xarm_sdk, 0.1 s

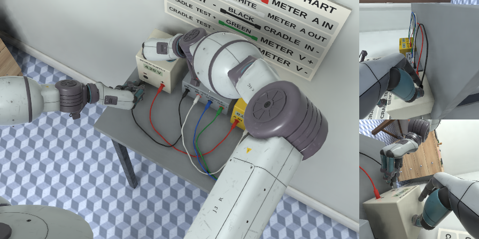R 790 195 169, 53 25 -81, -42 91 1, 27, tips 21 25 153, 22 90 155, 9 54 93. L 693 237 49, 87 -2 -50, -2 100 -7, 0, tips 20 -46 153, 24 -72 155, 9 -56 81. Base. Camera 156 -220 1290, 36 20 -91, 49 -87 0
right.set_servo_cartesian([790.2, 194.9, 168.9, 179.4, 35.6, -155.4])
right.set_gripper_position(190)
right.move_thumb(20.8, 25.2, 152.9)
right.move_index(21.8, 90.3, 154.9)
right.move_middle(8.7, 54.2, 92.6)
left.set_servo_cartesian([692.8, 237.1, 48.7, -171.9, 59.8, -172.0])
left.set_gripper_position(0)
left.move_thumb(20.3, -45.6, 153.2)
left.move_index(24.0, -72.0, 155.1)
left.move_middle(8.9, -55.6, 81.3)
base.move(0.0, 0.0, 0.0)

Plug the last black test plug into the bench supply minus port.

right.set_servo_cartesian([790.9, 195.2, 157.9, 179.9, 35.0, -155.2])
right.set_gripper_position(193)
right.move_thumb(25.8, 26.2, 153.9)
right.move_index(22.8, 92.1, 155.1)
right.move_middle(8.6, 54.1, 93.1)
left.set_servo_cartesian([695.4, 236.1, 47.8, -171.8, 59.8, -171.2])
left.move_thumb(21.4, -51.5, 151.5)
left.move_index(25.2, -65.4, 153.3)
left.move_middle(8.8, -55.7, 81.0)
base.move(0.1, 0.1, 0.0)
